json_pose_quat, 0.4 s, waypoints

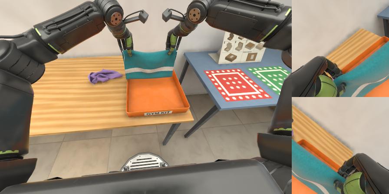R 595 -180 263, -1 8 -100, 100 9 0, 5, tips 18 39 123, 20 59 125, 4 59 125, -13 55 122, -28 57 109. L 597 27 262, 0 -6 -100, -100 10 0, 5, tips 17 -41 122, 21 -61 125, 4 -60 125, -13 -56 122, -28 -57 109. Base. Head -5 52. Camera 98 -10 526, 61 -5 -79, -9 -100 0
{"right": {"position": [0.595, -0.180, 0.263], "rotation": [0.029, -0.674, -0.738, -0.026], "gripper": 0.005, "thumb": [0.018, 0.039, 0.123], "index": [0.020, 0.059, 0.125], "middle": [0.004, 0.059, 0.125], "ring": [-0.013, 0.055, 0.122], "little": [-0.028, 0.057, 0.109]}, "left": {"position": [0.597, 0.027, 0.262], "rotation": [0.023, 0.671, -0.741, 0.022], "gripper": 0.005, "thumb": [0.017, -0.041, 0.122], "index": [0.021, -0.061, 0.125], "middle": [0.004, -0.060, 0.125], "ring": [-0.013, -0.056, 0.122], "little": [-0.028, -0.057, 0.109]}, "base": [0.000, 0.000, 0.000], "head": [-0.089, 0.906]}

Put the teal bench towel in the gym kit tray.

{"right": {"position": [0.595, -0.179, 0.263], "gripper": 0.000, "thumb": [0.017, 0.053, 0.117], "index": [0.020, 0.050, 0.122], "middle": [0.004, 0.055, 0.123]}, "left": {"position": [0.598, 0.028, 0.262], "gripper": 0.000, "thumb": [0.017, -0.052, 0.118], "index": [0.020, -0.050, 0.121], "middle": [0.004, -0.056, 0.123], "ring": [-0.013, -0.056, 0.121]}, "base": [-0.001, -0.009, 0.000]}
